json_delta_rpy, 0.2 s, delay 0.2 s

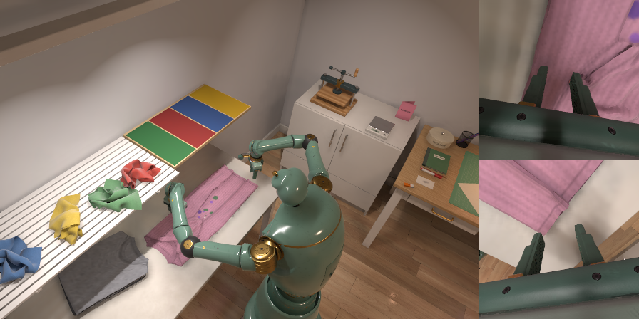R 511 -277 862, 0 0 -100, 79 -62 -1, 44. L 662 201 845, 12 -6 -99, -98 -17 -10, 32. Base. Camera -153 901 2302, 39 -60 -70, -79 -61 8

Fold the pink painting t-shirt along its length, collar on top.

{"left": {"position": {"x": -12.3, "y": -5.9, "z": 6.1}, "rotation": {"roll": -2.0, "pitch": -0.4, "yaw": 7.0}, "grip": 0.36}}
